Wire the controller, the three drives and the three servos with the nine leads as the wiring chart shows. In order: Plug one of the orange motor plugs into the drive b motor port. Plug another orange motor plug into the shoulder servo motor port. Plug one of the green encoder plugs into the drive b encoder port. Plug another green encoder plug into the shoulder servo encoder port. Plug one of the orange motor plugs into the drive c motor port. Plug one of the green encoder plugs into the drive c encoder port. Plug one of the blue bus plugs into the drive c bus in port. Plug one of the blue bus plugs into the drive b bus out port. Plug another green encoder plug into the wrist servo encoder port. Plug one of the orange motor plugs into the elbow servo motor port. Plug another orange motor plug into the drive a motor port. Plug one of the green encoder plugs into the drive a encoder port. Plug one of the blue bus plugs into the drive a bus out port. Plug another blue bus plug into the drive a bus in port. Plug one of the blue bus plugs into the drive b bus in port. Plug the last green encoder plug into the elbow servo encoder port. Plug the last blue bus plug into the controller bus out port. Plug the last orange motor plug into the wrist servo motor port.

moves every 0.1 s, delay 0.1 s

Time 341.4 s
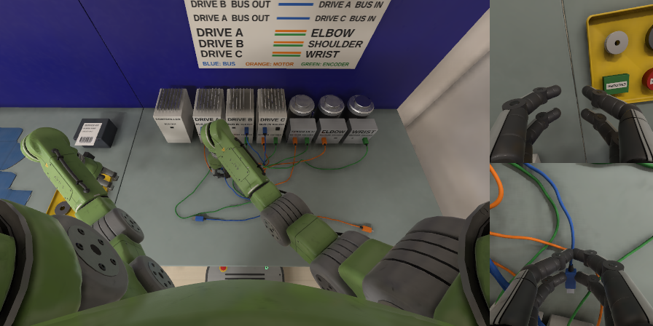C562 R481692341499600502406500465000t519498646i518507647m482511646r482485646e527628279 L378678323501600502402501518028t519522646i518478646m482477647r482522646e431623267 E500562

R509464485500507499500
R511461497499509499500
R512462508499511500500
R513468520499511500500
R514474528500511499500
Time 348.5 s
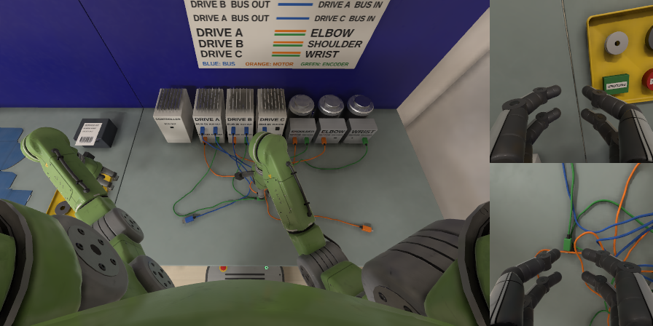C562 R518678319502600500482500598028t519478646i518522646m482522646r482478646e548639253 L377678324501600502402501518028t519522646i518478646m482477647r482522646e431623268 E500562

R504509496
R502503498500501500500
hold
hold
R494503493500501500500
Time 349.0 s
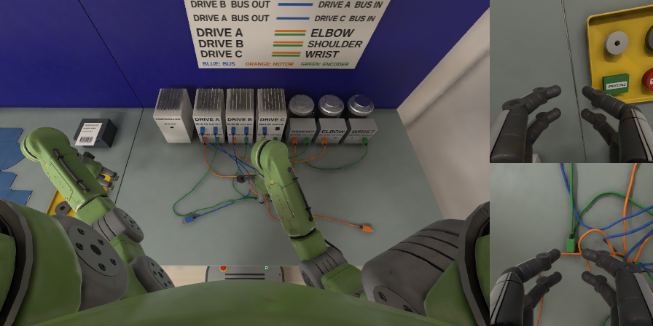C562 R519681317502600500487500599028t519478646i518522646m482522646r482478646e550641250 L377678324501600502402501518028t519522646i518478646m482477647r482522646e431623268 E500562

R488508487
R485515485500502500500
R486521486500504500500
R492523491
R498521496501501501500
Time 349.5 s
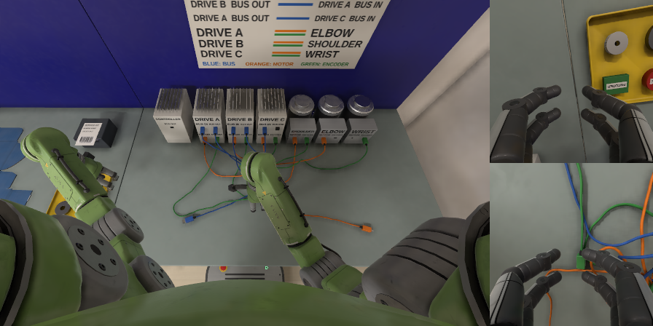C562 R513688312503600500491500600028t519478646i518522646m482522646r482478646e550644248 L377678324501600502402501518028t519522646i518478646m482477647r482522646e431623268 E500562

R500516498
R501510500
R501506504
R500503509
R500502511
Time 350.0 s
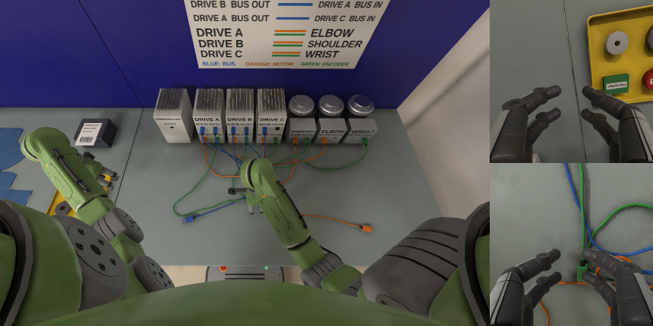C562 R512696312502600500492500600028t519478646i518522646m482522646r482478646e551645247 L377678324501600502402501518028t519522646i518478646m482477647r482522646e431623268 E500562

R500502510
R501505506
R501506502
R501506499
R501504498
